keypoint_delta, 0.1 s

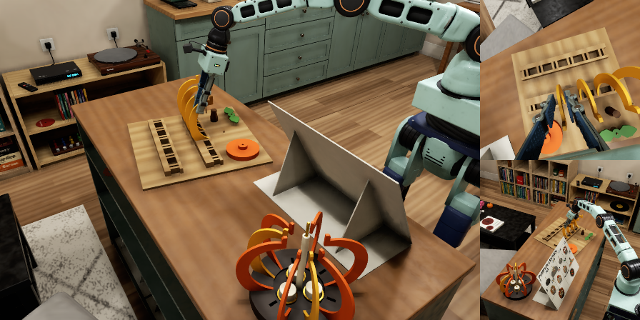R -130 557 1091, -31 94 -11, -35 0 94, 24. Base. Camera 716, 0 58 82, 100 0 0

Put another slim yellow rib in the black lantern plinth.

R500500500491499523508499478 B500500500
